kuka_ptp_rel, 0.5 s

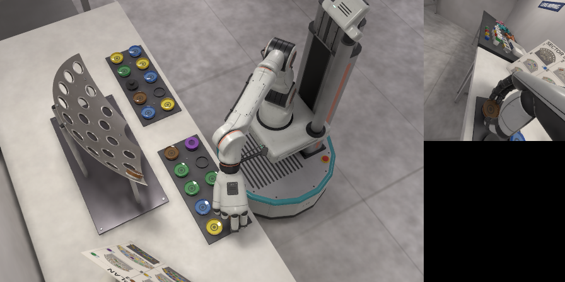R joints -35 13 80 4 65 -56, 536 433 886, 1 0 -100, 42 91 1, 46, tips 21 33 176, 34 100 178, 8 100 177, -14 58 82, -30 58 75. Torso joints 203. Base. Camera 887 903 2254, -26 -47 -84, -88 48 0

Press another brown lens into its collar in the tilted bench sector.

PTP_REL {A1 0.37, A2 -1.11, A3 -1.43, A4 -0.44, A5 1.29, A6 -0.07}
GRIP(31.1)
SET_ring({ring_x 0.3, ring_y 1.7, ring_z -1.9})
SET_little({little_x -0.6, little_y 0.6, little_z -1.6})
